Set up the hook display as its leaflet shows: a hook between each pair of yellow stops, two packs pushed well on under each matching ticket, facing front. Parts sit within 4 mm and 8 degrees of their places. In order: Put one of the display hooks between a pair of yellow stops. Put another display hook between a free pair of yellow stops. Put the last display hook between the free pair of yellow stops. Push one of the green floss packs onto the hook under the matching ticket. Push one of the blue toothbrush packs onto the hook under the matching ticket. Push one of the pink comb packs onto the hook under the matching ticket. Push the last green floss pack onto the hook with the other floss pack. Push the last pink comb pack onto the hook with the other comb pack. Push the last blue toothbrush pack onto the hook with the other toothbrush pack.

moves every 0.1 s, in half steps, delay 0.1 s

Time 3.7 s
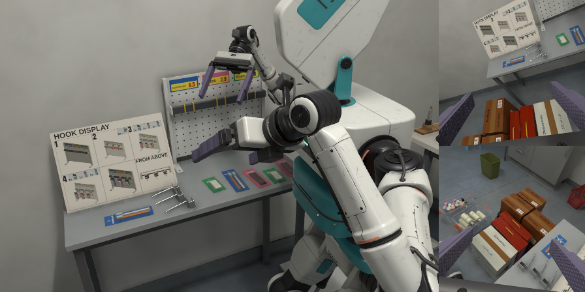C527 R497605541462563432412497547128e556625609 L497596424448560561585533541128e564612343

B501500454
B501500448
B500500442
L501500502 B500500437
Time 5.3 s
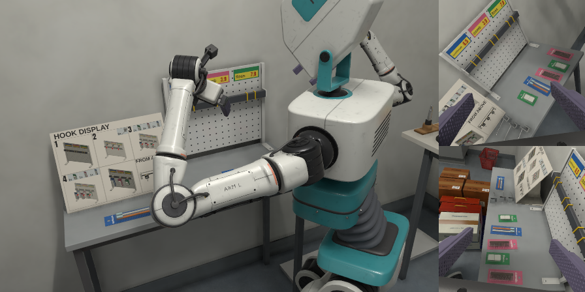C527 R577605588423562485478496598128e665625587 L487596511512560579587533462128e470612406

B500500428
B500500432
B500500437
B500500442
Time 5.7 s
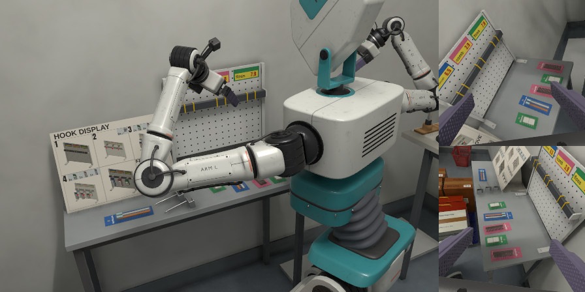C527 R603605587422562504502496600128e691625563 L498596533531560574575533442128e455612440

B500500447
B500500453
R498500501 B500500460
B500500467
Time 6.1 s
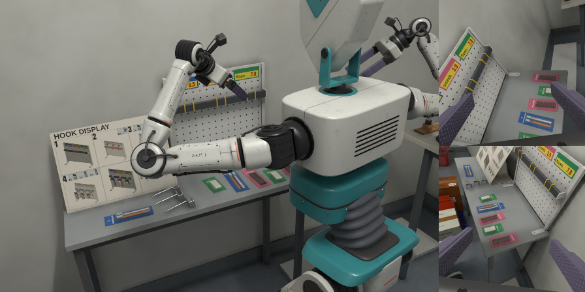C527 R618605584423562514515496599128e700625550 L506596545540560569567533433128e452612455

B500500474
L499500498 B500500481
B500500488
R498500501 L497500499
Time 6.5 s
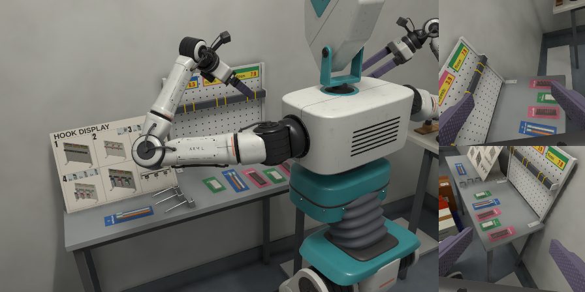C527 R625605581424563520522496597128e706625540 L511596550545560566562533428128e450612467

hold
hold
hold
L497504499500500500460
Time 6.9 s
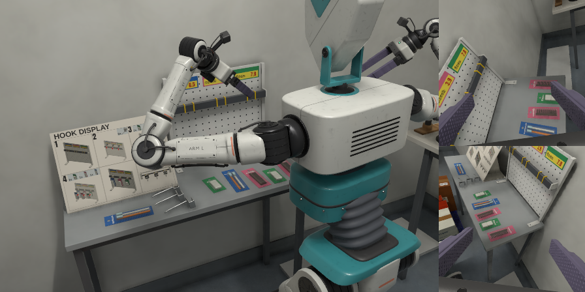C527 R625605581425563520523496597128e707625539 L511596550546560566561533428128e450612467

L485520496497502499460
L469540489497502497460
L456556484497504497500
L446568482495504498460
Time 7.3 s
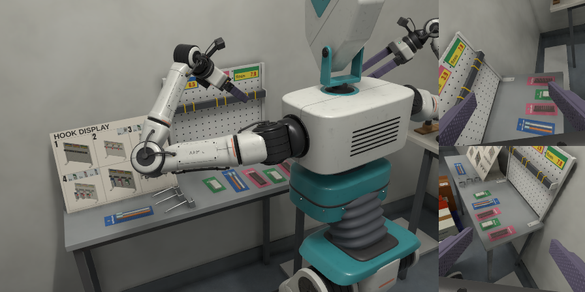C527 R625605581425563520523497597128e707625539 L507602549547560565561531427109e450615462

L439576480494504496460
L437582479494506496460
L436584477492506497460
L436584477492506497470
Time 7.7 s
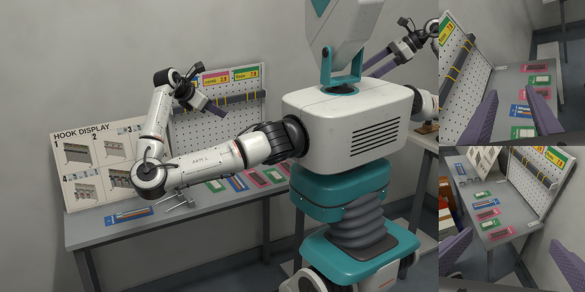C527 R625605581425563520523497597128e707625539 L493619544552561560559526423036e453617442

L436584477492506497500
L436584477492506497500
L436586477493504499500
L436586477493504499500
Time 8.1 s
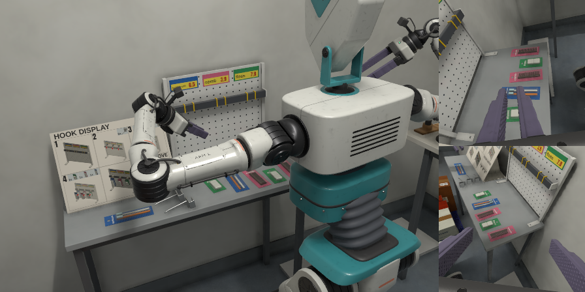C527 R625605581425563520523497597128e707625539 L479637540556562554556520419017e456611431

L436584477492506497500
L436584477492506497500e497548519
L436584477493506499500e497546523
L438582477493506499500
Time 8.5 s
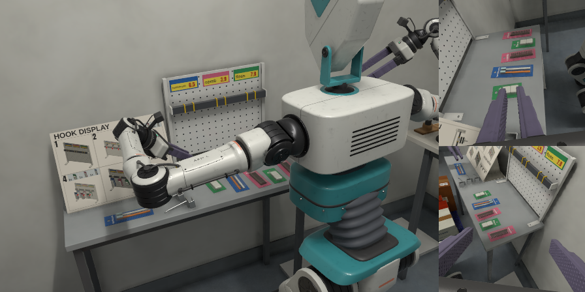C527 R625605581425563520523496597128e707625539 L465655534560563549553514416017e456616433

L441578480492504497500
L446570482492504497500
L455558487493504499500
L466546491496504500500
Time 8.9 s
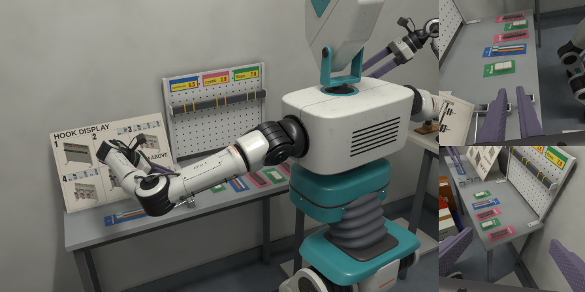C527 R625605581425563520523496597128e707625539 L453672530564563544550509414017e455627440

L482526494
L495508498
hold
hold
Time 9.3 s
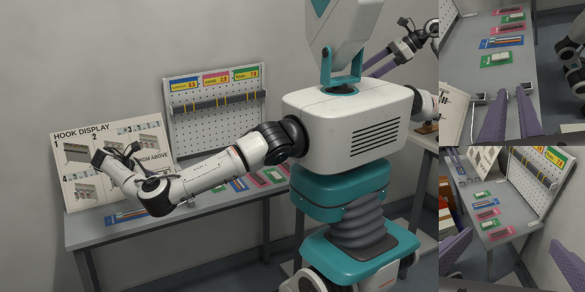C527 R625605581425563520523496597128e707625539 L449676529565564542549508413017e455631444

L505520502
L513540505
L523560508
L527570508
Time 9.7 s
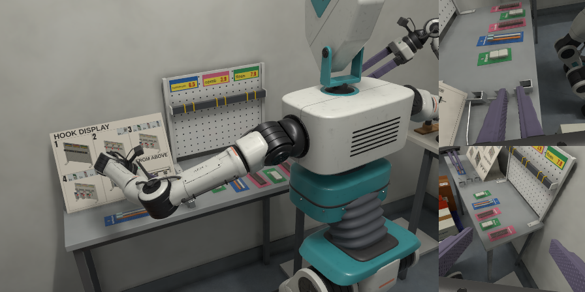C527 R625605581425563520523496597128e707625539 L451682530565564542549508413017e456633444

L525570509
L521560508
L514544507
L511530504
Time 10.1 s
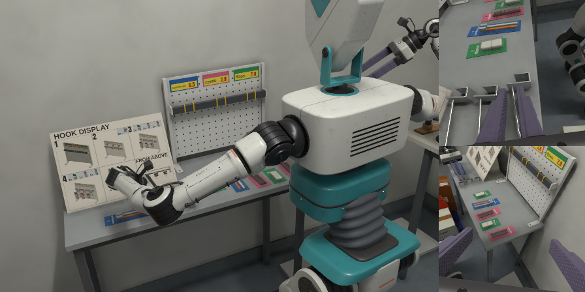C527 R625605581425563520523497597128e707625539 L456696531565564542549507413017e458639445

L505516502
hold
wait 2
L498498501500500500484
hold
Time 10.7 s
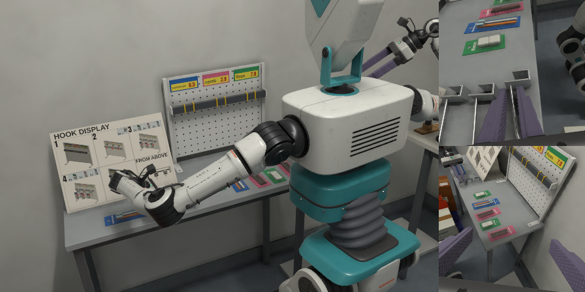C527 R625605581425563520523496597128e707625539 L457699532565564542549508413017e459640445

L500500500
hold
hold
hold
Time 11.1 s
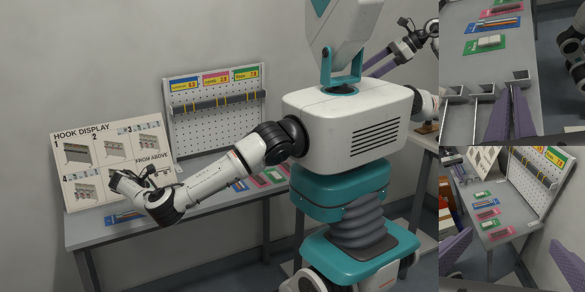C527 R625605581425563520523496597128e707625539 L457699532565564542549508413004e459640446

L501488497
L505468491
L508444483
L510422478499500498500
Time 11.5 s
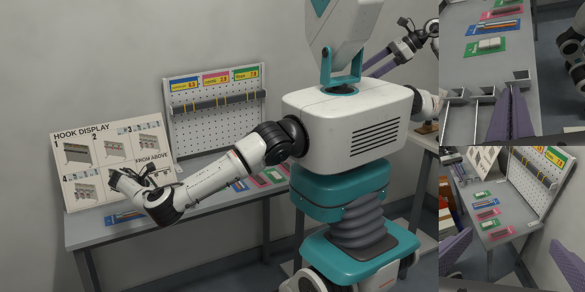C527 R625605581425563520523497597128e707625539 L458696531564564542549508413004e458638444

L518430490494494496500
L530462513485484491500
L536494533480478489500
L534516544477474488500
